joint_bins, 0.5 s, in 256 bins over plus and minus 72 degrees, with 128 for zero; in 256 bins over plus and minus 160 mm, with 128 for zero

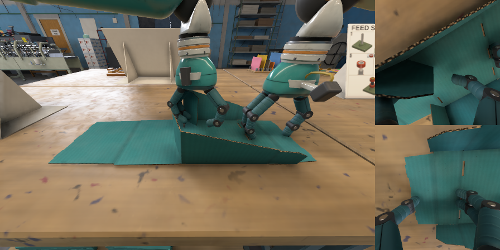R joints 73 58 -67 105 83 -85 -29, 440 -194 897, 0 1 -100, -1 100 1, 70, tips 0 -44 144, 12 43 145, -12 43 145. L joints 87 26 -73 79 -92 83 -53, 462 -26 903, -6 -9 -99, -53 -84 10, 49, tips 0 33 130, 12 -33 131, -12 -32 130. Torso joints 487. Base. Head 0 32. Camera 197 0 1066, 85 0 -53, 0 -100 0

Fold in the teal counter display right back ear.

128 128 128 128 128 128 128 139 128 127 128 128 128 128 128 128 128 130 123 128 120 128 128 127 96 128 128 128 128 130 128 128 128 128 128 128 128 128 128 128
